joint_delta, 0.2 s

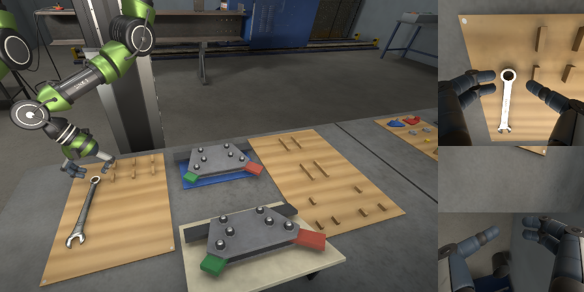R joints 17 11 82 -8 -111 -31, 523 -345 113, 33 11 -94, 92 18 34, 33, tips 0 -26 129, 12 25 131, -12 25 131. L joints -56 20 53 -26 -105 -40, 363 -107 34, 0 1 -100, 11 99 1, 45, tips 0 32 130, 12 -30 130, -12 -30 130. Torso joints 843. Base. Camera 909 127 537, -73 25 -63, 29 96 4

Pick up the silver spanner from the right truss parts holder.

R500500500500500500501t500500500i500500500m500500500 L501499502499500499501t500500500i500500500m500499500 B500500500
